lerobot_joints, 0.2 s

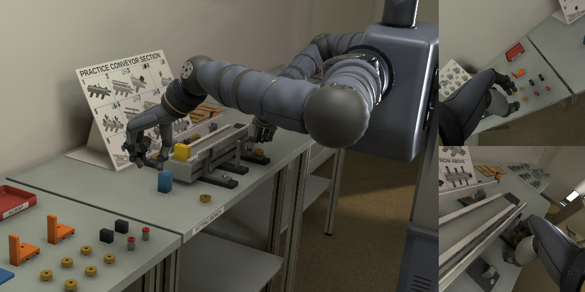R joints 79 36 -111 117 44 -106 164, 466 -209 51, 23 1 -97, 30 -95 7, 26, tips 15 19 124, 14 76 125, 7 43 74, -10 40 66, -21 39 60. L joints 77 107 -76 131 73 -57 36, 390 432 221, 0 0 -100, -100 -9 0, 21, tips 15 -28 125, 24 -65 125, 6 -64 125, -10 -40 66, -21 -39 60. Torso joints 752. Base. Camera -268 1424 684, 43 -84 -33, -88 -48 7
{"right_j1.pos": 78.6, "right_j2.pos": 36.1, "right_j3.pos": -110.7, "right_j4.pos": 117.3, "right_j5.pos": 43.7, "right_j6.pos": -105.6, "right_j7.pos": 163.8, "right_grip.pos": 27, "right_thumb_x.pos": 14.8, "right_thumb_y.pos": 19.2, "right_thumb_z.pos": 124.2, "right_index_x.pos": 14.0, "right_index_y.pos": 76.2, "right_index_z.pos": 125.3, "right_middle_x.pos": 6.6, "right_middle_y.pos": 43.3, "right_middle_z.pos": 73.8, "right_ring_x.pos": -9.7, "right_ring_y.pos": 40.3, "right_ring_z.pos": 66.0, "right_little_x.pos": -21.0, "right_little_y.pos": 38.7, "right_little_z.pos": 59.9, "left_j1.pos": 76.5, "left_j2.pos": 107.3, "left_j3.pos": -76.2, "left_j4.pos": 131.0, "left_j5.pos": 72.9, "left_j6.pos": -56.6, "left_j7.pos": 36.1, "left_grip.pos": 22, "left_thumb_x.pos": 14.6, "left_thumb_y.pos": -28.4, "left_thumb_z.pos": 124.6, "left_index_x.pos": 23.5, "left_index_y.pos": -64.8, "left_index_z.pos": 125.3, "left_middle_x.pos": 6.1, "left_middle_y.pos": -64.4, "left_middle_z.pos": 125.3, "left_ring_x.pos": -9.9, "left_ring_y.pos": -40.0, "left_ring_z.pos": 66.1, "left_little_x.pos": -21.1, "left_little_y.pos": -38.9, "left_little_z.pos": 59.5, "t1.pos": 751.9, "forward.pos": 0.0, "left.pos": 0.0, "turn_left.pos": 0.0}

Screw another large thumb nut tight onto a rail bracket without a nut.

{"right_j1.pos": 78.6, "right_j2.pos": 36.2, "right_j3.pos": -110.6, "right_j4.pos": 117.6, "right_j5.pos": 43.8, "right_j6.pos": -105.9, "right_j7.pos": 163.9, "right_grip.pos": 26, "right_thumb_x.pos": 14.8, "right_thumb_y.pos": 19.8, "right_thumb_z.pos": 124.2, "right_index_x.pos": 14.1, "right_index_y.pos": 75.1, "right_index_z.pos": 125.2, "right_middle_x.pos": 6.6, "right_middle_y.pos": 43.3, "right_middle_z.pos": 73.9, "right_ring_x.pos": -9.9, "right_ring_y.pos": 40.5, "right_ring_z.pos": 65.2, "right_little_x.pos": -20.8, "right_little_y.pos": 38.6, "right_little_z.pos": 60.0, "left_j1.pos": 76.5, "left_j2.pos": 107.3, "left_j3.pos": -76.2, "left_j4.pos": 130.9, "left_j5.pos": 72.9, "left_j6.pos": -56.4, "left_j7.pos": 36.0, "left_grip.pos": 22, "left_thumb_x.pos": 14.7, "left_thumb_y.pos": -28.3, "left_thumb_z.pos": 124.6, "left_index_x.pos": 23.3, "left_index_y.pos": -64.4, "left_index_z.pos": 125.2, "left_middle_x.pos": 6.1, "left_middle_y.pos": -64.3, "left_middle_z.pos": 125.2, "left_ring_x.pos": -9.9, "left_ring_y.pos": -40.5, "left_ring_z.pos": 65.5, "left_little_x.pos": -20.9, "left_little_y.pos": -38.8, "left_little_z.pos": 59.6, "t1.pos": 751.9, "forward.pos": 0.0, "left.pos": 0.0, "turn_left.pos": 0.0}
